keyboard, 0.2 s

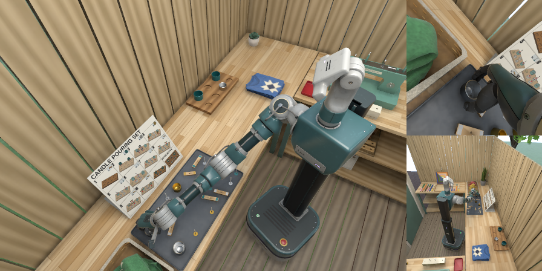R -313 1150 356, 0 100 -1, -96 0 29, 65, tips 15 7 124, 23 86 126, 6 87 126, -10 40 66, -21 40 59. Base. Camera 1187, -5 79 61, 100 6 0

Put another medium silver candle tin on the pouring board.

> x1 thumb 0 2 0 middle 0 -2 0
